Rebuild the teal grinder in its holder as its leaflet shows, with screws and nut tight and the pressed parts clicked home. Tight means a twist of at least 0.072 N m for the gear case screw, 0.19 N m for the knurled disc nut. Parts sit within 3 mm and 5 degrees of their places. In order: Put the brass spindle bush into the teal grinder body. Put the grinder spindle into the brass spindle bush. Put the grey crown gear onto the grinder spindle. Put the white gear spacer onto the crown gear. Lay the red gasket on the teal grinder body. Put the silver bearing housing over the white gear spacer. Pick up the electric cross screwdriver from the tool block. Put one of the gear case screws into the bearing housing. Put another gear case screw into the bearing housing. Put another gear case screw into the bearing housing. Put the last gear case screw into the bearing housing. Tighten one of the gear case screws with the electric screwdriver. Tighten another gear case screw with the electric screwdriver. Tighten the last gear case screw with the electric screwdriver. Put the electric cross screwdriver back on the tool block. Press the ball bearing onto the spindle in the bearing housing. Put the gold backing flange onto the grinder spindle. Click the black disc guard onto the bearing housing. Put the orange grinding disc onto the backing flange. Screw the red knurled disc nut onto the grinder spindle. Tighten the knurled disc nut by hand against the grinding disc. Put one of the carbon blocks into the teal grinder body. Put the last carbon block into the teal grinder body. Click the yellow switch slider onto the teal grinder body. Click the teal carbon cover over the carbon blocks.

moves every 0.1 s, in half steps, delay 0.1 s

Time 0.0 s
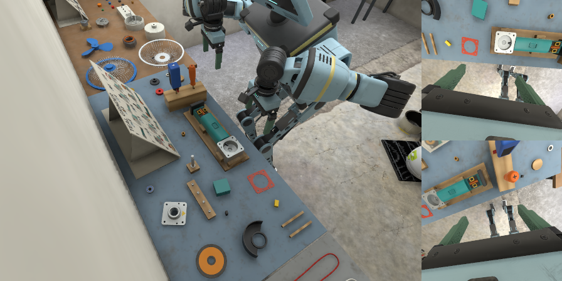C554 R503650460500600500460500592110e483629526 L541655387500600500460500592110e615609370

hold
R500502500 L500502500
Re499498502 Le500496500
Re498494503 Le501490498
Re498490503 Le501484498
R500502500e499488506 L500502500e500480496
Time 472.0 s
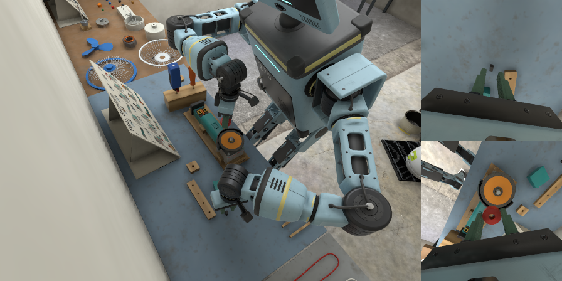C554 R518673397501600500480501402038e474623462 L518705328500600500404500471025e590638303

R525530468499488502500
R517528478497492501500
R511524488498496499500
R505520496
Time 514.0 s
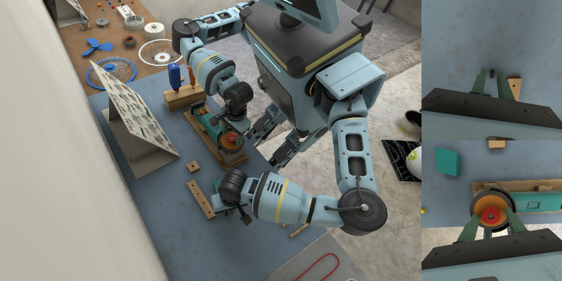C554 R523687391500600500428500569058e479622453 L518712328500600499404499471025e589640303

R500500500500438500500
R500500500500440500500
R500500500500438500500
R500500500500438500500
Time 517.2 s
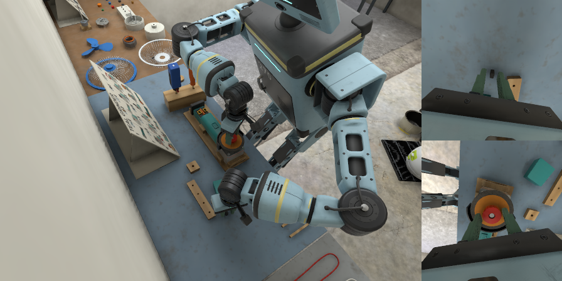C554 R523687391501600500448500415043e478626454 L519712328500600499404499471025e589640303

R500500500500500500497
R500500500500500500497
R500500500500500500497
R500500500500500500497
R500500500500500500497
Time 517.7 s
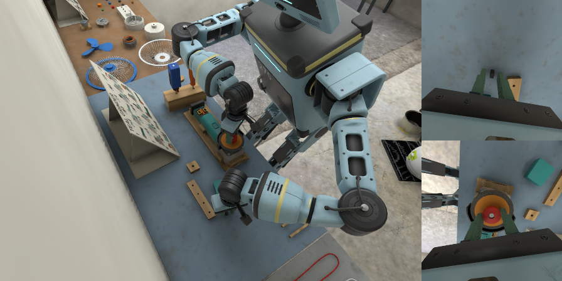C554 R523687391501600500448500415038e478626454 L519712328500600499404499471025e589640303

hold
R500500500500500500497
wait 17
R500500500500508500500
R500500500500520500500
R500500500500528500500
R500500500500530500500
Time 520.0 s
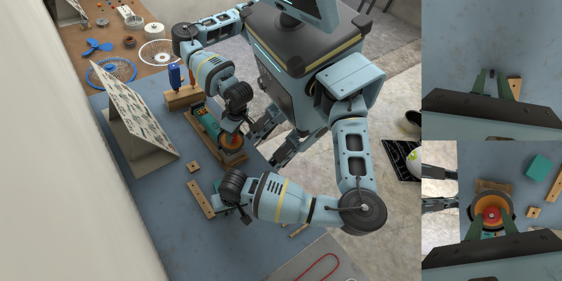C554 R523687391501600500440500420038e478626454 L519712328500600499404499471025e589640303

R500502500500532500500
R500502500500532500500
R500500500500530500500
R500500500500530500500
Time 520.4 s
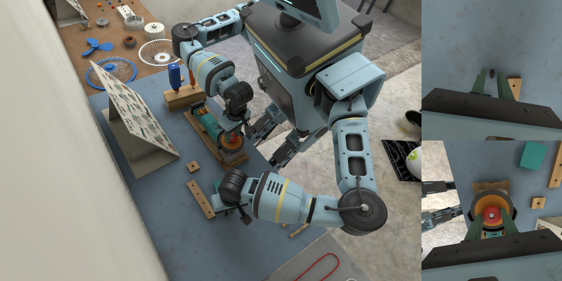C554 R523687391501600500423500436038e478627454 L519712328500600499404499471025e589640303

R500500500500532500500
R500500500500532500500
R500500500500530500500
R498500499500530500500
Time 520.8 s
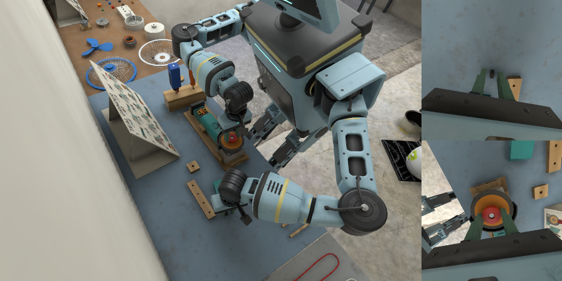C554 R523687391500600500412500453038e478627454 L519712328500600499404499471025e589640303

R498500499500530500500
R500500500500530500500
R500500500500530500500
R500500500500530500500
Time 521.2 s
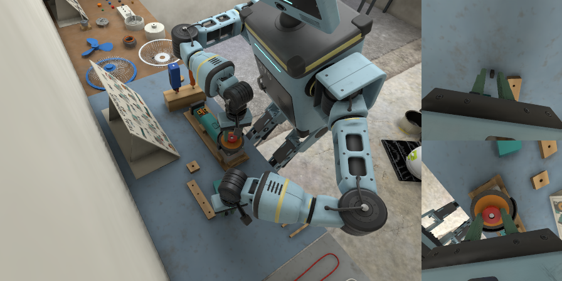C554 R523687391501600500403500477038e478628454 L519712328500600499404499471025e589640303

R500500500502532501500
R500502500502532501500
R499502502500524500500
hold
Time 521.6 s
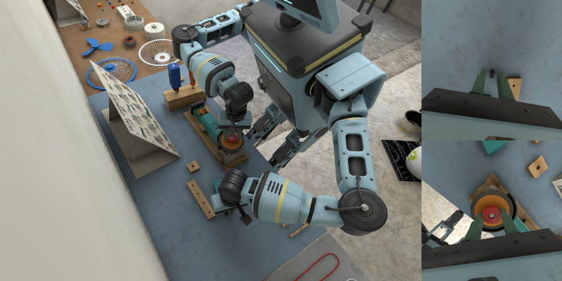C554 R523687391500600500400500500038e479628454 L519712328500600499404499471025e589640303

hold
hold
R500500500502516501500
R500500500502542501500
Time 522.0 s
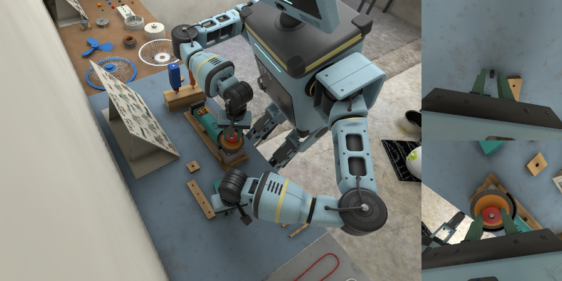C554 R523687391501600500400501504038e478628454 L519712328500600499404499471025e589640303

R500500500500560500500
R499502502500568500500
R499502502500568500500
R499500502502568501500
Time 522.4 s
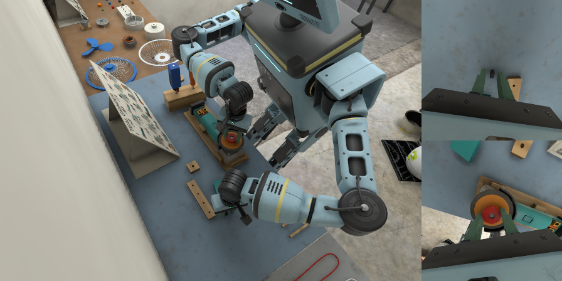C554 R523687391501600500412501547038e478629454 L519712328500600499404499471025e589640303

R499500502502568501500
R500500500502570501500
R498500499500570500500
R497500501500568500500
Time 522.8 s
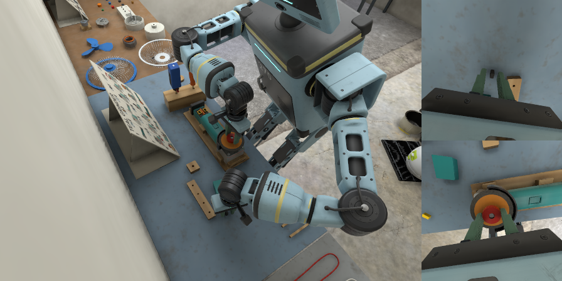C554 R523687391500600500446500584038e479630454 L519712328500600499404499471025e589640303

R500500500502568501500
R500500500502568501500
R500500500500568500500
R500500500500568500500
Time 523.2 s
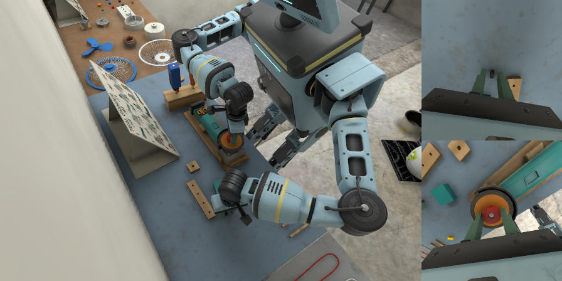C554 R523687391501600500495500600038e479632454 L519712328500600499404499471025e589640303

R500500500502568501500
R500500500502552501500
R500500500500526500500
hold
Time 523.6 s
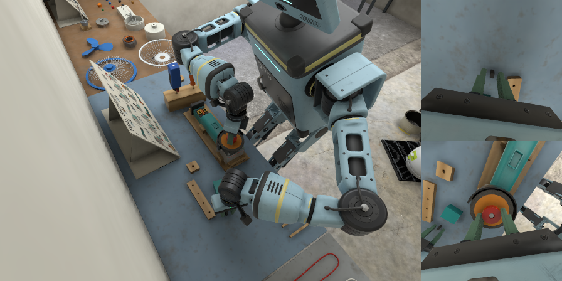C554 R523687390500600500536499593038e479634454 L519712328500600499404499471025e589640303

hold
R500500500500500500520
hold
hold
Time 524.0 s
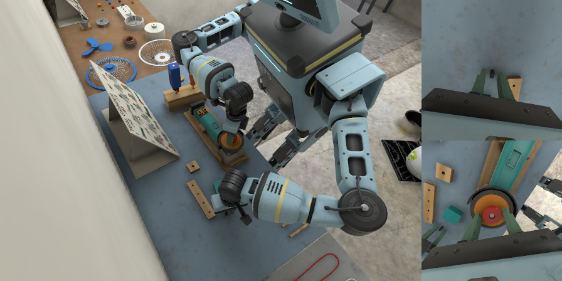C554 R523687390501600500537500593054e479634454 L519712328500600499404499471025e589640303

hold
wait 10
R500500500500486500500
R500500500500462500500
R500500500500444500500
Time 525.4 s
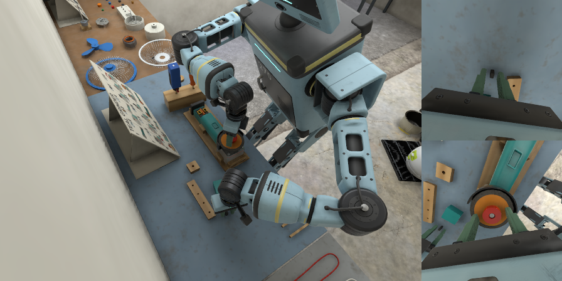C554 R523687390501600500533500594058e479634454 L519712328500600499404499471025e589640303

R500500500500438500500
R500500500500438500500
R497500501500438500500
R497500501500438500500
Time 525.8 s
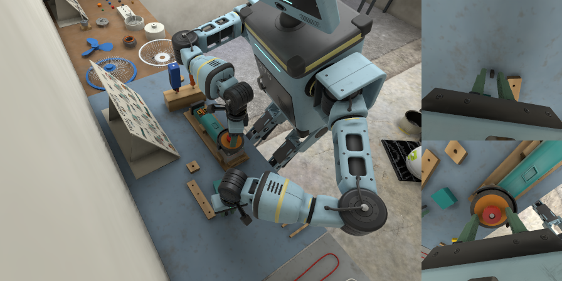C554 R523687391501600500490500600058e479633454 L519712328500600499404499471025e589640303

R500500500500438500500
R500500500500438500500
R500500500500440500500
R500500500500438500500
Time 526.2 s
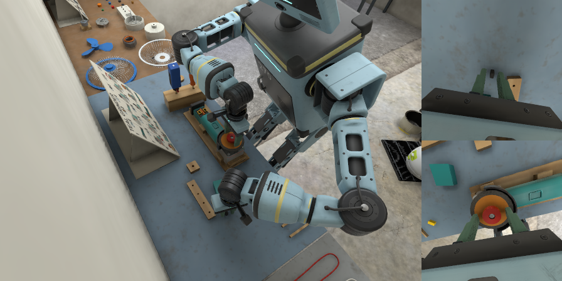C554 R523687391500600500446500584058e479633454 L519712328500600499404499471025e589640303

R502500501500438500500
R500500500500438500500
R500500500500438500500
R500500500500440500500
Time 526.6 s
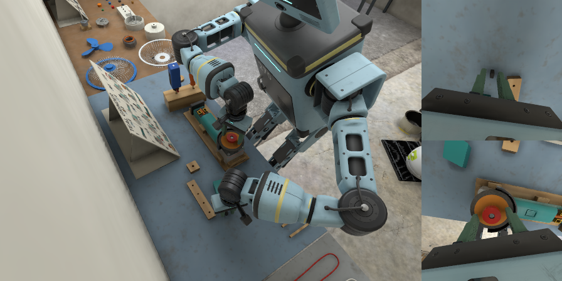C554 R523687391500600500414500551058e479633454 L519712328500600499404499471025e589640303

R500500500500438500500
R500500500500438500500
R500500500500438500500
R500500500500438500500
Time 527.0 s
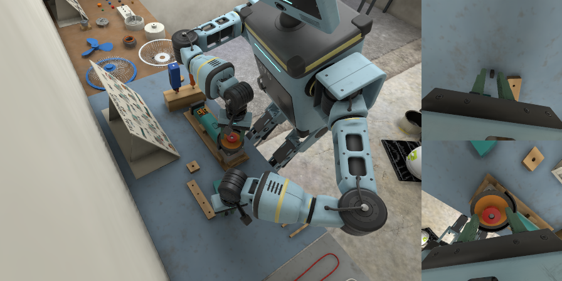C554 R523687391500600500400500508058e479633454 L519712328500600499404499471025e589640303

R500500500500438500500
R500500500500438500500
R498500499500438500500
R498500499500438500500
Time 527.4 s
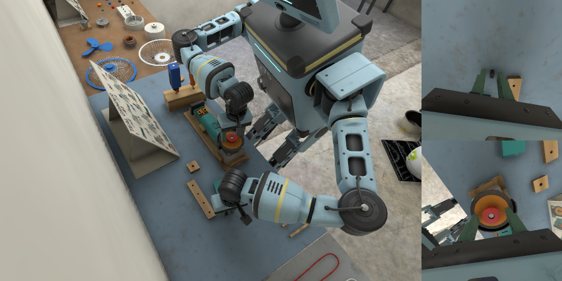C554 R523687391500600500406500467058e479632454 L519712328500600499404499471025e589640303

R500502500498438499500
R500502500498440499500
R499500502500440500500
R500498500500438500500
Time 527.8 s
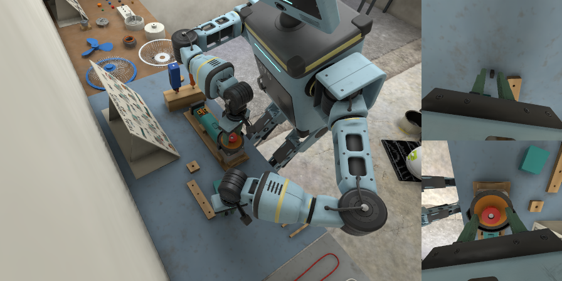C554 R523687391500600500434500425058e479632454 L519712328500600499404499471025e589640303

R500500500500452500500
R500500500500476500500
hold
hold
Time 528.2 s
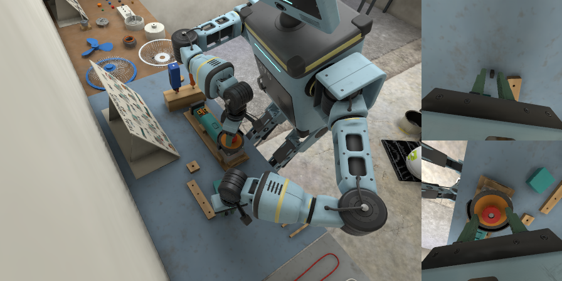C554 R523687391500600500462500407058e479632454 L519712328500600499404499471025e589640303

hold
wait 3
R502500501500500500497
hold
R500500500500500500497
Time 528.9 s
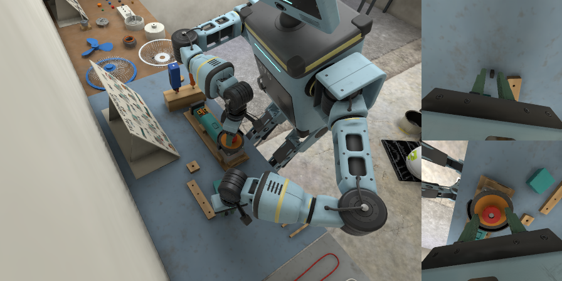C554 R523687391500600500463500407055e479632454 L519712328500600499404499471025e589640303

hold
R500500500500500500497
hold
R500500500500500500497
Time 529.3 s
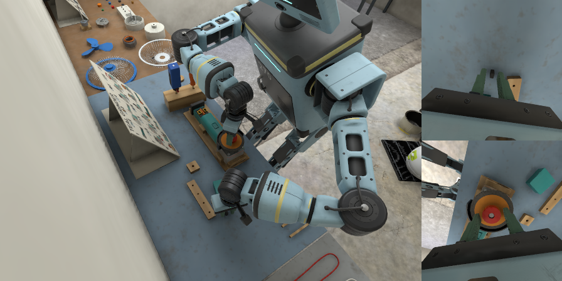C554 R523687391500600500463500407050e479632454 L519712328500600499404499471025e589640303

hold
R500500500500500500497
hold
R500500500500500500497
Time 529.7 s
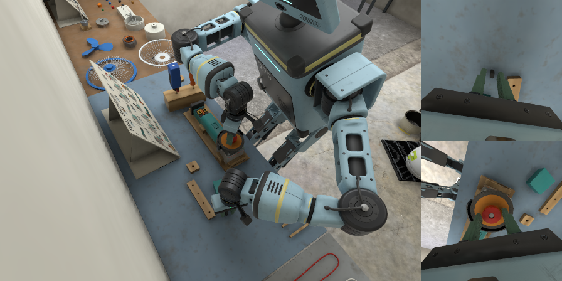C554 R523687391500600500463500407044e479632454 L519712328500600499404499471025e589640303

hold
R500500500500500500497
hold
R500500500500500500497
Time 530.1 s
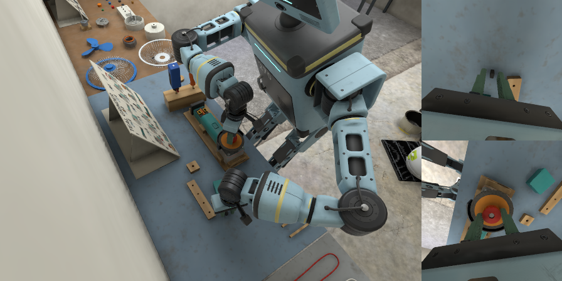C554 R523687391500600500463500407038e479632454 L519712328500600499404499471025e589640303

hold
R500500500500500500497
hold
hold
R500500500500500500497
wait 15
R500500500500518500500
R500500500500550500500
R500500500500572500500
R500500500500580500500
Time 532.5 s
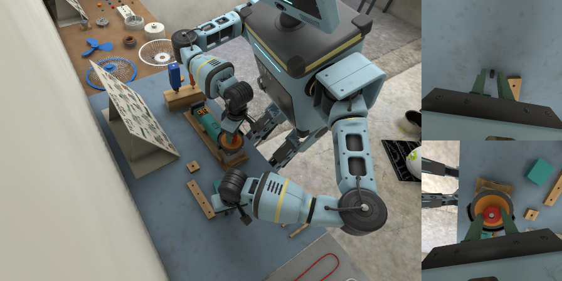C554 R523687391500600500442500419038e479633454 L519712328500600499404499471025e589640303

R500500500502580501500
R501500498502580501500
R501500498500580500500
R500502500500580500500
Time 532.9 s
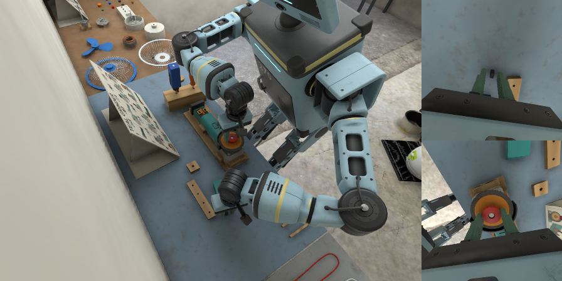C554 R523687391500600500409500459038e479635454 L519712328500600499404499471025e589640303

R500502500500580500500
R500500500500580500500
R500500500500580500500
R498500499500580500500
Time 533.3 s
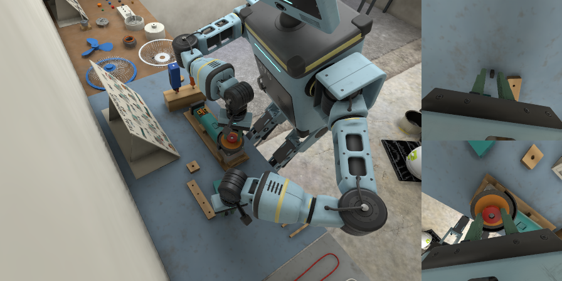C554 R523687391500600500403500525038e479637454 L519712328500600499404499471025e589640303

R500500500500580500500
R501500498500580500500
R499500497500580500500
R498500499500580500500
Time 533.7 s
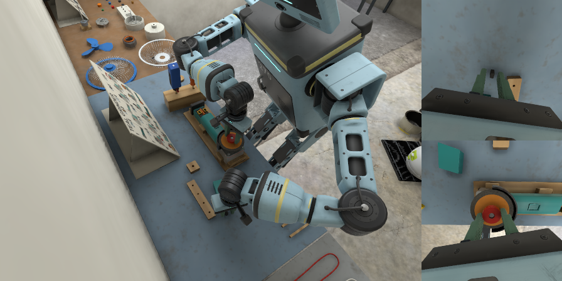C554 R523687391500600500434500575038e480640454 L519712328500600499404499471025e589640303

R498502499500578500500
R500500500500580500500
R500500500500580500500
R500502500500580500500
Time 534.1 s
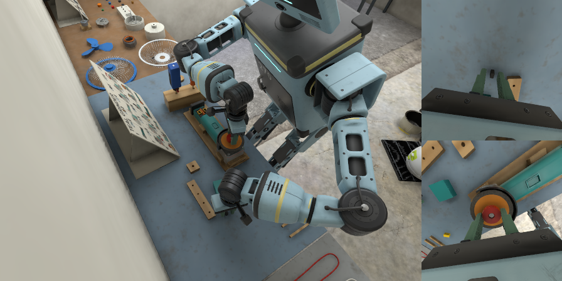C554 R523687391501600500487500599038e480643454 L519712328500600499404499471025e589640303

R500502500500580500500
R498502499500562500500
R500502500500530500500
hold
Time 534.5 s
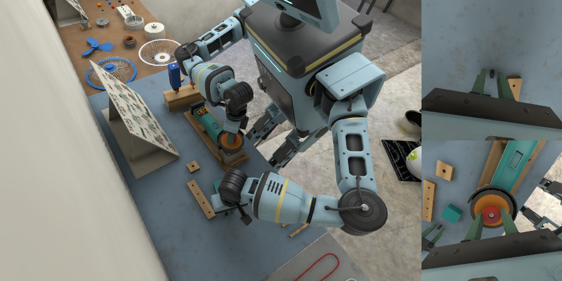C554 R523687390501600500536500593038e481646454 L519712328500600499404499471025e589640303

hold
R500500500500500500520
hold
hold
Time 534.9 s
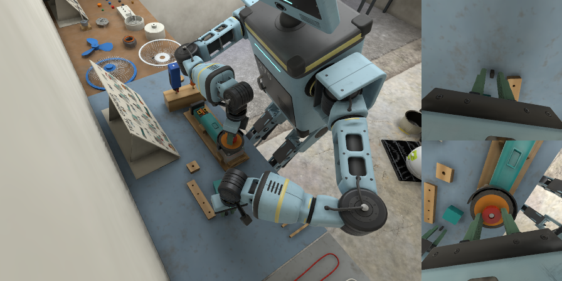C554 R523687390501600500537500593048e481646454 L519712328500600499404499471025e589640303

hold
hold
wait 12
R500500500500486500500
R500500500500462500500
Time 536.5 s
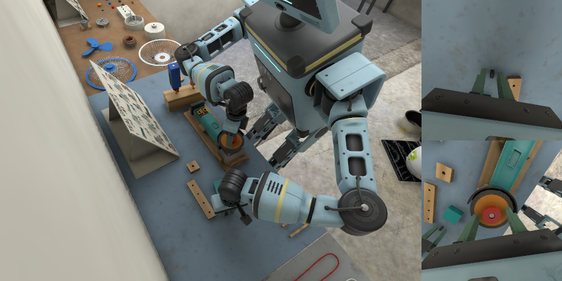C554 R523687390501600500537500593058e481646454 L519712328500600499404499471025e589640303

R500500500500444500500
R500500500500438500500
R500500500500438500500
R497500501500438500500
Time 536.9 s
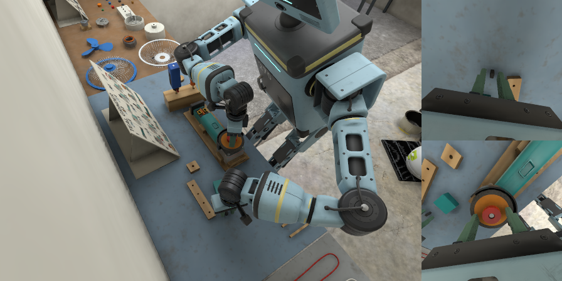C554 R523687390501600500502500600058e481645454 L519712328500600499404499471025e589640303

R497500501500438500500
R500500500500438500500
R502500501500438500500
R502500501500438500500
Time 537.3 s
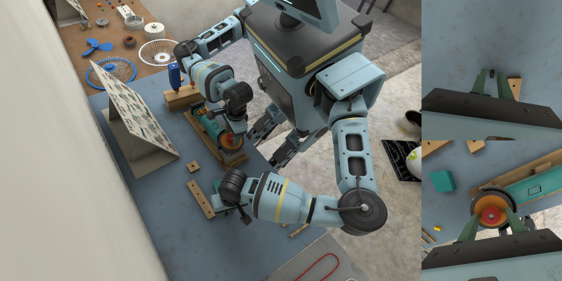C554 R523687391500600500457500590058e480643454 L518712328500600499404499471025e589640303

R500500500500438500500
R498500499500438500500
R500500500500438500500
R500500500500438500500
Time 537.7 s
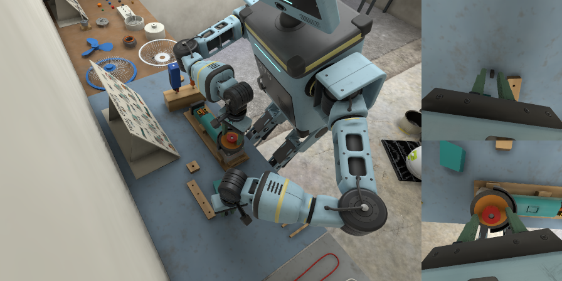C554 R523687391500600500421500561058e480642454 L519712328500600499404499471025e589640303

R500500500500438500500
R500500500500440500500
R500500500500438500500
R500500500498438499500
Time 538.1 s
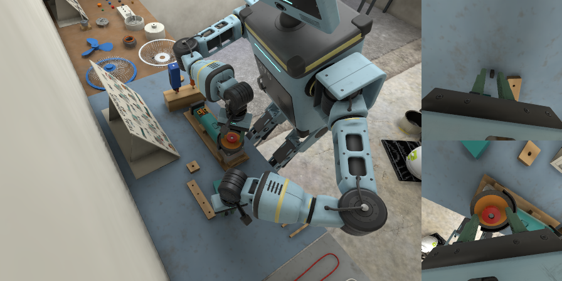C554 R523687391500600500402500519058e480640454 L519712328500600499404499471025e589640303

R500500500498438499500
R502500501500438500500
R502500501502438501500
R501500498500438500500
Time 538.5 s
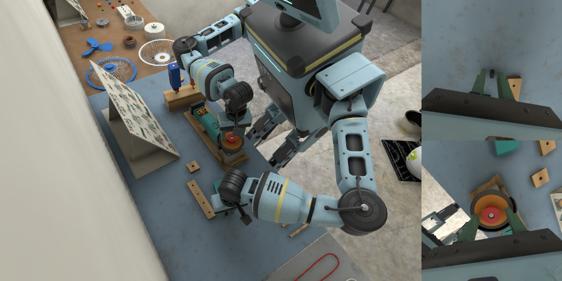C554 R523687391500600500404500473058e480639454 L518712328500600499404499471025e589640303

R498500499500438500500
R498500499500440500500
R500500500500440500500
R500500500500438500500
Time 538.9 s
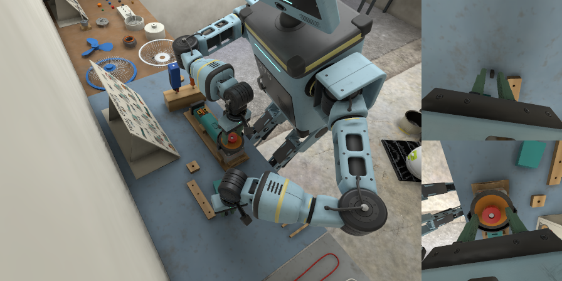C554 R523687391500600500426500433058e480638454 L519712328500600499404499471025e589640303

R500500500500438500500
R500500500500452500500
R500500500500476500500
hold
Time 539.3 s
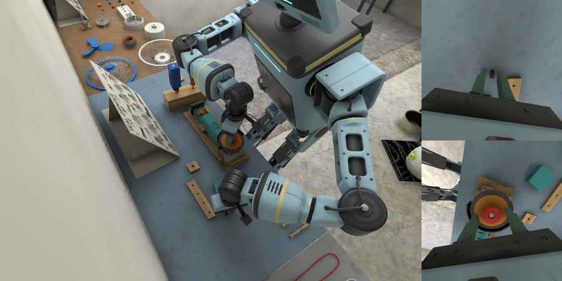C554 R523687390500600500461500408058e479637454 L519712328500600499404499471025e589640303

hold
R499500502
hold
hold
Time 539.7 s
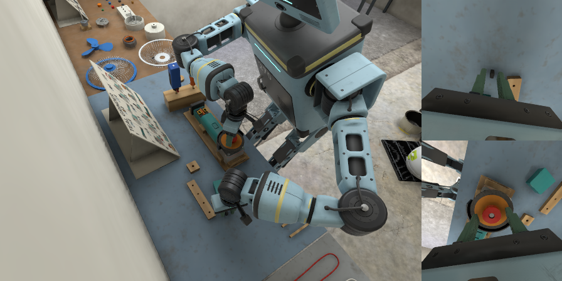C554 R523687391500600500463500407058e479637454 L519712328500600499404499471025e589640303

hold
R500500500500500500497
hold
R500500500500500500497
hold
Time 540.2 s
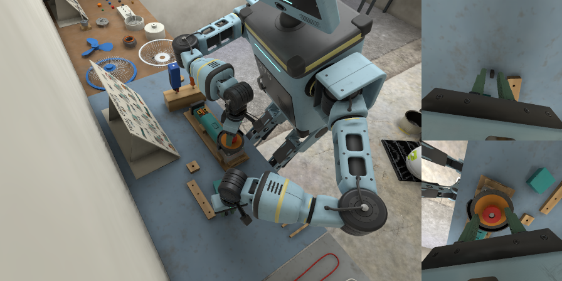C554 R523687391500600500463500407053e479637454 L519712328500600499404499471025e589640303

R500500500500500500497
hold
R500500500500500500497
hold
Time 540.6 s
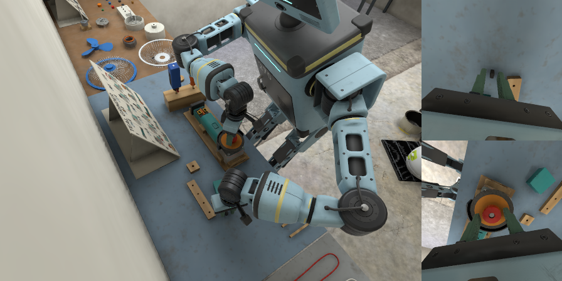C554 R523687391500600500463500407047e479637454 L519712328500600499404499471025e589640303

R500500500500500500497
hold
R500500500500500500497
hold
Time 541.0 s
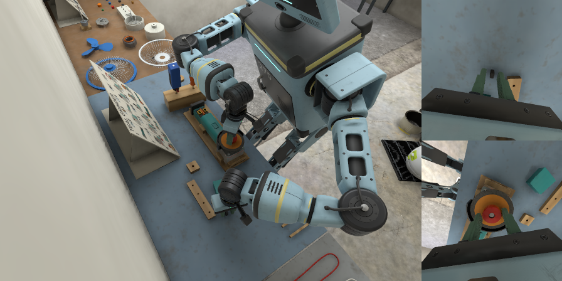C554 R523687391500600500463500407041e479637454 L519712328500600499404499471025e589640303

R500500500500500500497
hold
R500500500500500500497
hold
R500500500500500500497
hold
hold
R500500500500500500497
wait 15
R502500501500518500500
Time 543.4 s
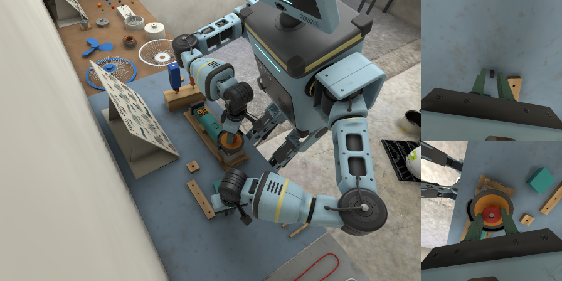C554 R523687391500600500463500407038e479637454 L519712328500600499404499471025e589640303

R502500501500550500500
R502500501500572500500
R501500498500578500500
R501500498500580500500
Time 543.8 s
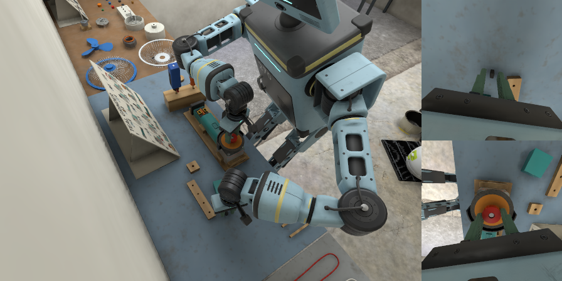C554 R523687391500600501430500428038e479638454 L518712328500600499404499471025e589640303

R500500500500580500500
R500500500500580500500
R500500500500580500500
R501500498500580500500
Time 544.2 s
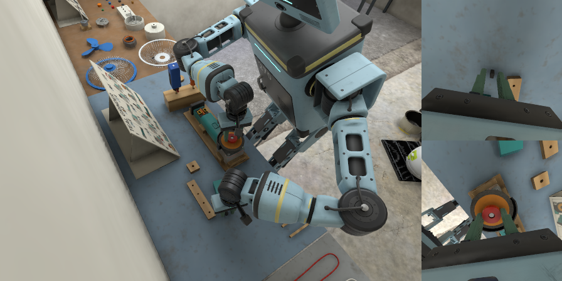C554 R523687391500600501404501473038e480641454 L519712328500600499404499471025e589640303

R501500498500580500500
R501500498500580500500
R500500500500580500500
R500500500500580500500
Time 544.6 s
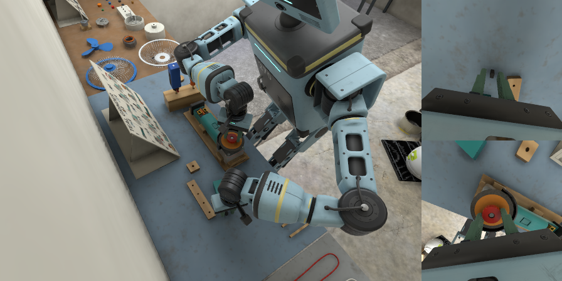C554 R523687391501600501408500539038e481644454 L519712328500600499404499471025e589640303

R500500500500580500500
R500500500500580500500
R501500498500578500500
R501500498500578500500
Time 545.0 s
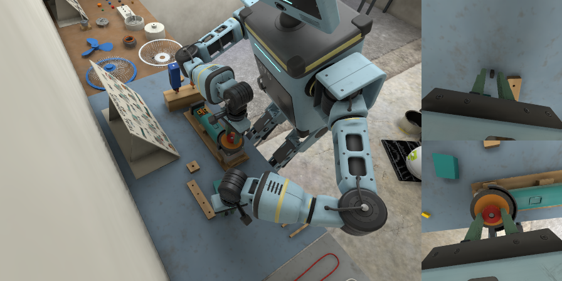C554 R524687391501600500445501584038e482648454 L519712328500600499404499471025e589640303

R500500500502580501500
R500500500502580501500
R500500500500580500500
R500500500500580500500
